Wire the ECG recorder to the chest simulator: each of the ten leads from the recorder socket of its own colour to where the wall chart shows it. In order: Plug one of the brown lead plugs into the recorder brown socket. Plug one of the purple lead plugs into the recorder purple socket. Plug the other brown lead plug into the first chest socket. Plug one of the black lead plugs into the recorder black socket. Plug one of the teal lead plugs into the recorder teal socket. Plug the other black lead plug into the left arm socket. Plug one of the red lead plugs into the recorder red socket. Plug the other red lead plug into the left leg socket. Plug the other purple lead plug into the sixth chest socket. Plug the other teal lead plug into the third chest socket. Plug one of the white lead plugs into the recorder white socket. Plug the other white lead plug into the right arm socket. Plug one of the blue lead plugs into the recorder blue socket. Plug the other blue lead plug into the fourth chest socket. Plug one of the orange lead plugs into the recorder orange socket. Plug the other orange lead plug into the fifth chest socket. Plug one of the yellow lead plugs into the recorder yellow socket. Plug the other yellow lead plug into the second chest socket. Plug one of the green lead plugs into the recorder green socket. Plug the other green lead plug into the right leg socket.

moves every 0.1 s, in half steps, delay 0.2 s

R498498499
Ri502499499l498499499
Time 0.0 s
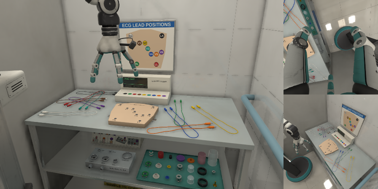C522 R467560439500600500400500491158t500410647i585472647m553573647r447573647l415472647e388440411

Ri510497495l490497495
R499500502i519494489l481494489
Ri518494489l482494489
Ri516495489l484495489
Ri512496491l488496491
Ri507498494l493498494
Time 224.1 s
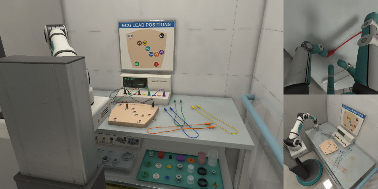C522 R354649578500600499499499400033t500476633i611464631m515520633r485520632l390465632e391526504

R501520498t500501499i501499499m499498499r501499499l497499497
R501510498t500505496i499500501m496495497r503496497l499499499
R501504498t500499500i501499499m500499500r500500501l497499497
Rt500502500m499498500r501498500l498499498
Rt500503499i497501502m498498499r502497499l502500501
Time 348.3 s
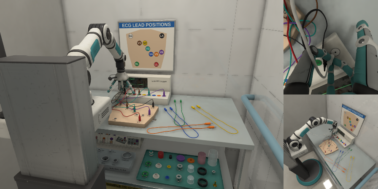C522 R458634602500600500524500597008t500488633i598468641m507510634r493510633l403469641e442525512

Ri501500500l502500501
Ri499500500
R498498499498500496500i498501501l502500501
R497496500495500490500i498501501
R494494500493500484500t500510492i498501501m493491492r506491492
R493494502493500478500t500509493i497501501m494492493r505492493
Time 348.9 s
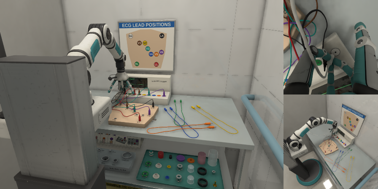C522 R457634602502600499524500597008t500488633i593470643m507510634r493510633l407469644e441526512

R489494504492500475500t500509494i498501501r505492494l501501500
R489494504491500474500i498501501
R489496504491500474500t500509493i498500501r505492493l501501500
R492498503493500478500t500509494r505492494l502501501
R496498502496500486500
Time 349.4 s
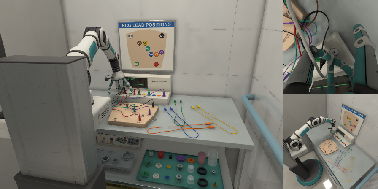C522 R456633603523597492525502597008t500488633i591471645m507510634r493510634l409470644e434531515

hold
hold
hold
hold
R500502497
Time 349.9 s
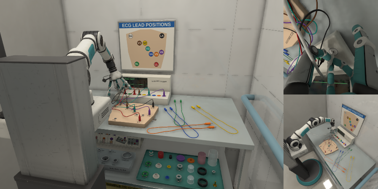C522 R455633604531594489525503597008t500488633i589471645m507510634r493510634l410471645e432533516

R501506496
R501506496
R503506497
R503506497
R503508497t500509493r506492493
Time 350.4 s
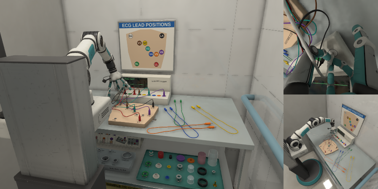C522 R455634604531594489525503597008t500488633i589471645m507510634r493510634l410471645e432534516

R503510497t500510492m494491493r506491492
R503510497t500511491m493490492r507490491
R503508497t500512491m493490491
hold
hold
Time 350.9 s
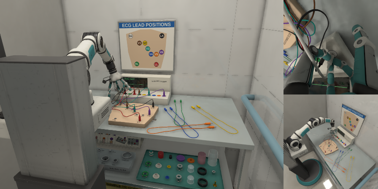C522 R455635604531594489525503597008t500488633i589471645m507510633r493510633l410471645e432535517

R503510497t500514488m491488489r509488489
R503512497t500515487m491487488r509487488
R503514497
R503514497
R503516497
R504514495
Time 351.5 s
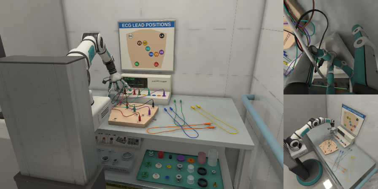C522 R454636604531594489525503597008t500488633i589471645m507510633r493509633l410471645e432536517

R504512495
R504514495
hold
hold
R505510497
R505508497
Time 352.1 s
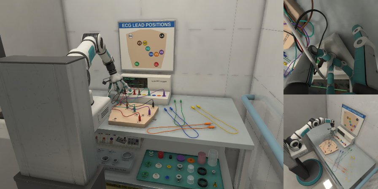C522 R454637604531595489525503597008t500488632i589471645m507510632r493509633l410471645e432537517

R505506497
R505504497
hold
hold
R501498498
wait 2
R503498497
hold
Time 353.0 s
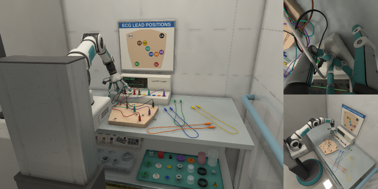C522 R454637604531594489525503597008t500488633i589471645m507510633r493509633l410471645e432536517

R501498498
hold
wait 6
Rt500509491i505499497m495493492r506493492l495498497
Rt500496498i513496492m503503498r498504498l487496492
Rt500486500i522493485m508510500r491513501l483494489
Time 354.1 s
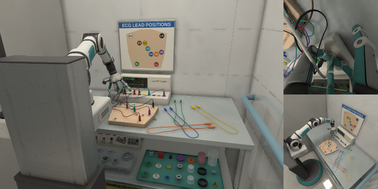C522 R454637604531594489525503597008t500488633i590471645m507510633r493509633l410471645e432536517

Rt500485501m508511500r490514501l483495489
R501496496t500487501i512496490m508512501r492511501l487496490
Rt500495500m505506501
Rr499501500
hold
